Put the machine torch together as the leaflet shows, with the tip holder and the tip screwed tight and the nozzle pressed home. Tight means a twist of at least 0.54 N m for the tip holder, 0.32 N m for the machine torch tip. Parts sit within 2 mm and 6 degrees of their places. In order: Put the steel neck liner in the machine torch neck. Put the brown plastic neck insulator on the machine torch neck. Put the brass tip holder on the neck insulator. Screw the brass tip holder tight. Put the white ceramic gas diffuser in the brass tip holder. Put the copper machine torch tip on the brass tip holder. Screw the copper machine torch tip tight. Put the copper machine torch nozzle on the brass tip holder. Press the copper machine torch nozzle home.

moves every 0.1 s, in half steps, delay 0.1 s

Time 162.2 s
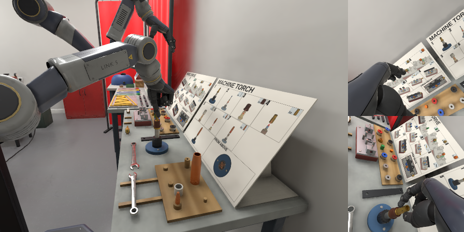C518 R485545392499600499543501590000t505540624i526554625m507544571r490541563l479540556e430521311 L483487452499600501402499478096t515512623i521394624m504394625r487393622l472396602e424504445

Ri497495498
Rt508504499i497495498
R498500498t508505498i496495497
Rt509505498i496495497
Rt509506498i496494497
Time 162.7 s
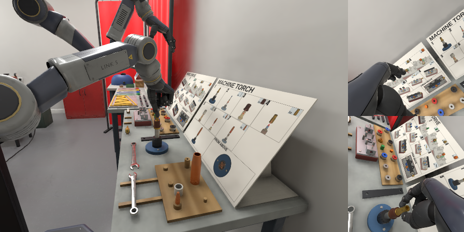C518 R485545392499600499543501590000t508538624i521556625m507544571r490541563l479540556e430521311 L483487452499600501402499478096t515512623i521394624m504394625r487393622l472396602e424504445

Rt509507497i497493497
Rt508508497i498492497
hold
Rt503498500i499502500
Rt502495500i499505500
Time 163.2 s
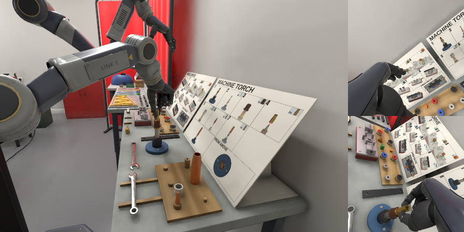C518 R485545392499600499543501590001t514535624i516559625m507544571r490541563l479540556e430521310 L483487452499600501402499478096t515512623i521394624m504394625r487393622l472396602e424504445

Rt501495500i499505500
Rt496497500i503503500
Rt491500500i508499500
Rt488504500i511496500
Rt489506500i509494500
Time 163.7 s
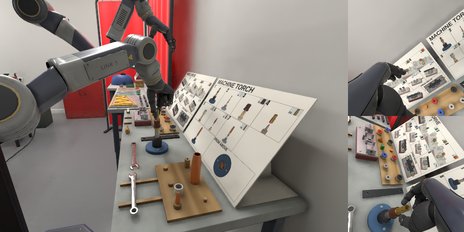C518 R485545392499600499543501590008t509531624i522563625m507544571r490541563l479540556e430521310 L483487452499600501402499478096t515512623i521394624m504394625r487393622l472396602e424504445

Rt496508500i503493500
Rt504509499i497491498
Rt509510499i495490497
Rt509505499i496494498
hold
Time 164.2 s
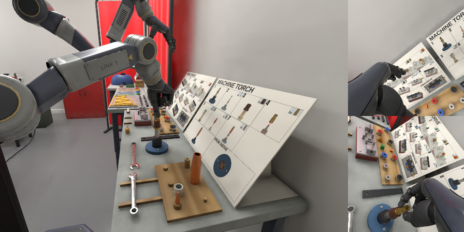C518 R485545392499600499543501590000t505540624i525554625m507544571r490541563l479540556e430521310 L483487452499600501402499478096t515512623i521394624m504394625r487393622l472396602e424504445

Rt507504499i496495498
Rt507504499
Rt508505498i496495497
Rt509506498i496494497
Rt509507497i496494497
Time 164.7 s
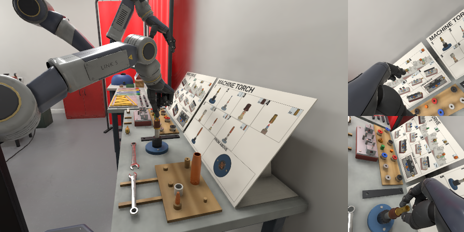C518 R485545392499600499543501590000t508538624i522556625m507544571r490541563l479540556e430521310 L483487452499600501402499478096t515512623i521394624m504394625r487393622l472396602e424504445

Rt509508497
hold
Rt503499500i498501500
Rt502496500i499504500
Rt502494500i499505500
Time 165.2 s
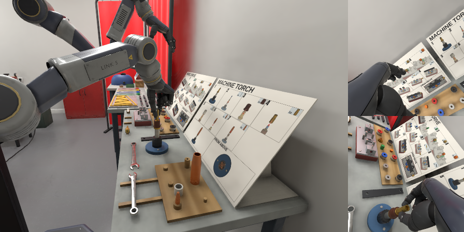C518 R485545392499600499543501590003t514534624i516560625m507544571r490541563l479540556e430521310 L483487452499600501402499478096t515512623i521394624m504394625r487393622l472396602e424504445

Rt498496500i501504500
Rt493499500i506501500
Rt488503500i510497500
Rt489506500i511494500
Rt494507500i506493500
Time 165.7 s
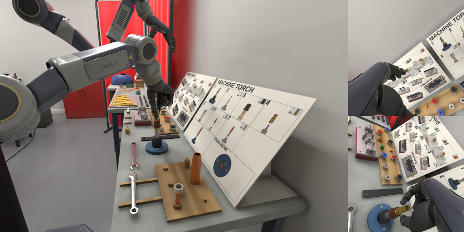C518 R485545392499600499543501590006t506532624i524562625m507544571r490541563l479540556e430521310 L483487452499600501402499478096t515512623i521394624m504394625r487393622l472396602e424504445

Rt501508500i499492499
Rt507510499i495490498
Rt508509498i495491497
Rt508504499i497495498
Ri497495498
